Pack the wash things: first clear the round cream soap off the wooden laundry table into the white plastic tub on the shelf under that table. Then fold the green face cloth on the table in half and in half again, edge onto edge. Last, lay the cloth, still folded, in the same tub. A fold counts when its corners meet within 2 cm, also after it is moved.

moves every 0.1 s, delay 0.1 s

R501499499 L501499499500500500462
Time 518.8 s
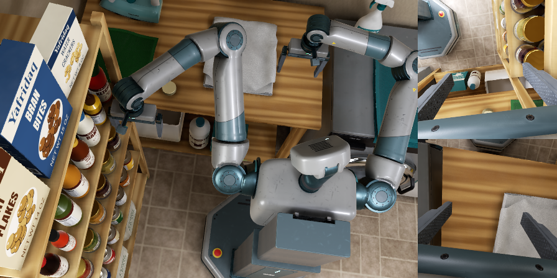C568 R599838452500600500401500512128e679785427 L458823382500600500401500512128e525762431

R503491495500500501500 L507502506500502500500
R507478490500500504500 L515507517500505500500
R511462484501500506500 L526513531500508500500
R516449479501500509500 L535517543500511500500
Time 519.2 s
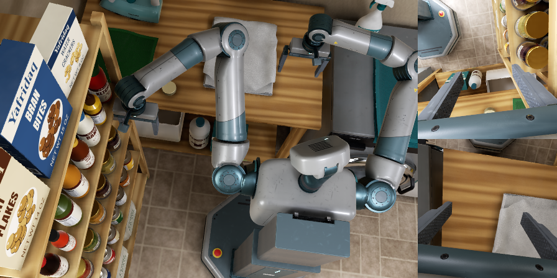C568 R600834450498600500401498512128e680784427 L460824385500600500401500515090e527763432

R518441476501500510500 L537522552501513500500e559531520
R519437474501500511500 L534526558501515500500
R519435472501500510500e529477476 L525530561501517500500
R518434472501500510500e527477475 L517533563500518500500
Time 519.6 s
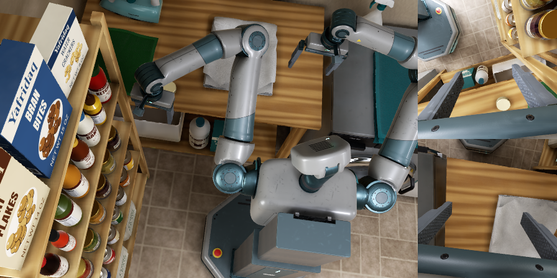C568 R605817443487599502402487512128e689778420 L472831401500600500404500529090e544772438

R518434472500500510500e525478475 L509534564501518500500
R518434473500500511500e523481476 L504535565501518500500
R517439474500499510500e520483478 L502535566501518500500
R515446477500499509500 L501535566501518500500
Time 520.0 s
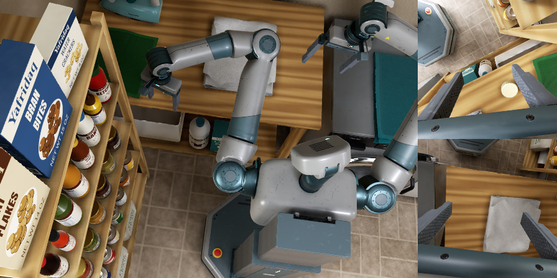C568 R610796435476597503404476512128e697771412 L476842421500600499412500547090e556784442

R511460482500500507500 L500535567501519500500
R506476489500500504500 L500536567501519500500
L499533562501517500500
L500529556502515500500e504521505
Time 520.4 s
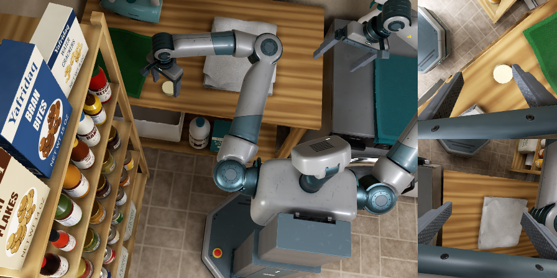C568 R613784430469595504406469511128e701767406 L477854442500600499423501564090e560795445

L499521541502511500500
hold
L499504509
hold
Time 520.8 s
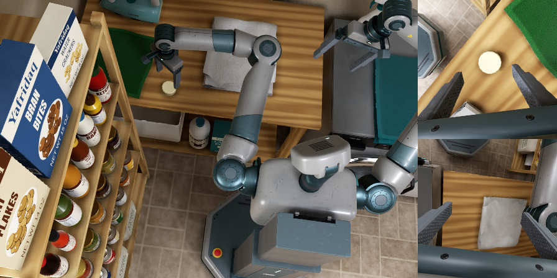C568 R613783430469595504406469511128e701766406 L477860455500600499431500572090e561800446

hold
hold
hold
hold
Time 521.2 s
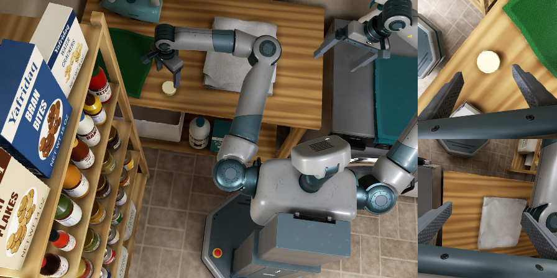C568 R613783430469595504406469511128e701766406 L477861455500600500431500573090e561800446

R500499498 L499498498
L499497498
hold
hold
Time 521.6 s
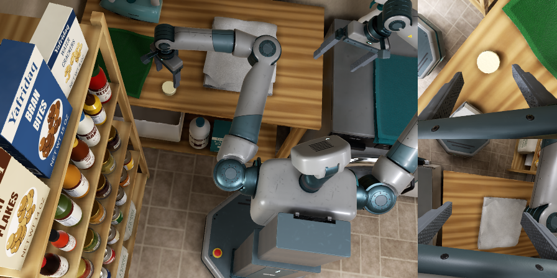C568 R613783429469595504406469511128e701766406 L477860455500600500431500573090e561800446

hold
L500502499
L500513499
L499527499
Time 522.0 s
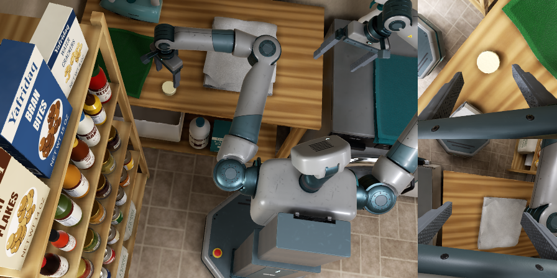C568 R613783429469595504406469511128e701766406 L477861455500600500431500573090e561800446

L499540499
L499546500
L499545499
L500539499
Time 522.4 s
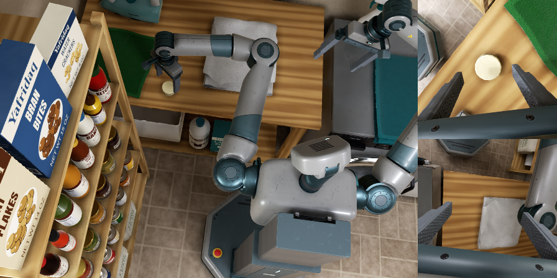C568 R613783429469595504406469511128e701766406 L477873455500600500431500573090e561807448

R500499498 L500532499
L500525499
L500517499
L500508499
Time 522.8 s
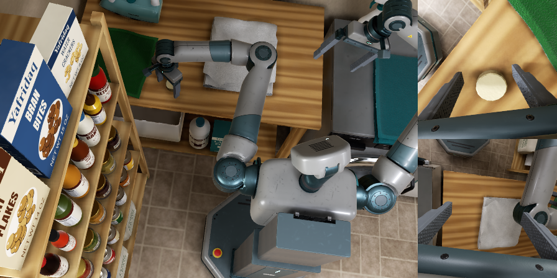C568 R613783429469595504406469511128e701766406 L477883455500600500431500573090e561814449

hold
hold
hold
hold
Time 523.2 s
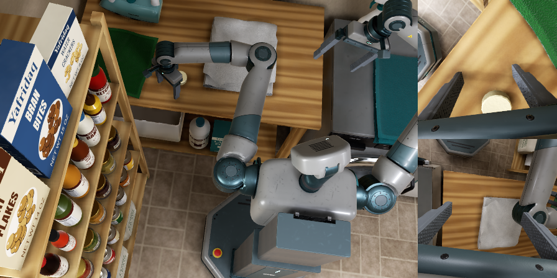C568 R613783429469595504406469511128e701766406 L477885455500600500431500573090e561816449

hold
L506498507
L513497516
L521495527
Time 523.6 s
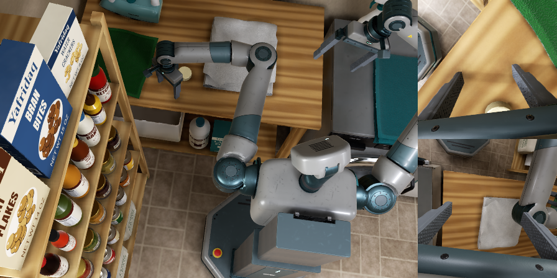C568 R613783429469595504406469511128e701766406 L477884456500600500431500573090e561816449

L526494534
L528495536
L527498535
L523503527e514503496
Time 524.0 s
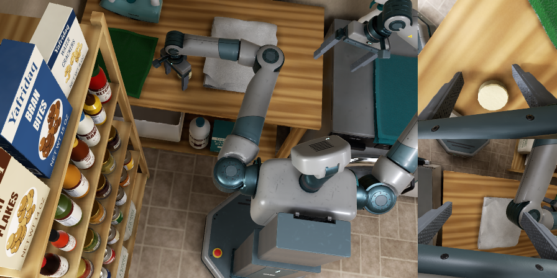C568 R613783429469595504406469511128e701766406 L486883466500600500431500573090e568816447

L516507519e510503497
L510506510
hold
hold
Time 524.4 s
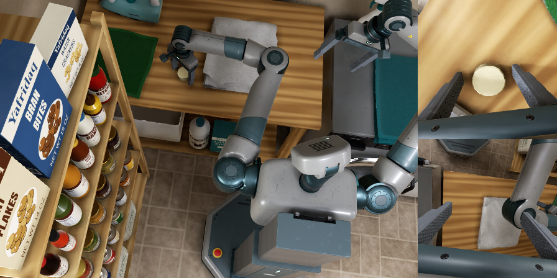C568 R613783429469595504406469511128e701766406 L491885472500600500431500573090e572817446

hold
hold
L499500499500500500460
L499500499500500500460
